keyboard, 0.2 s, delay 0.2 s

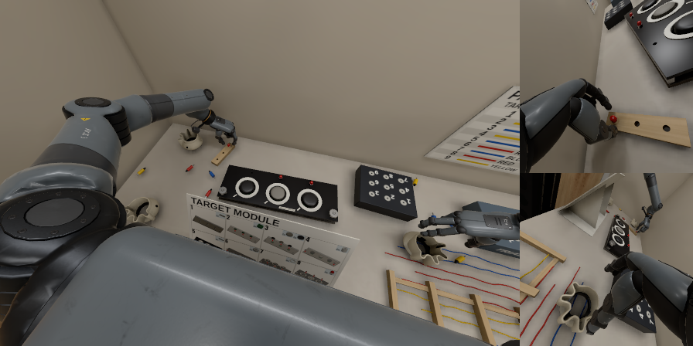R 549 531 118, 0 100 0, -93 0 37, 96, tips 17 -13 122, 29 102 125, 6 107 125, -13 40 67. L -150 617 572, 0 100 0, -99 0 -11, 18, tips 17 -22 123, 26 -70 125, 6 -44 75, -13 -41 66. Base. Head 17 57. Camera 664, 0 84 54, 100 0 0

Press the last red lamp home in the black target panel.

L> f4 x1
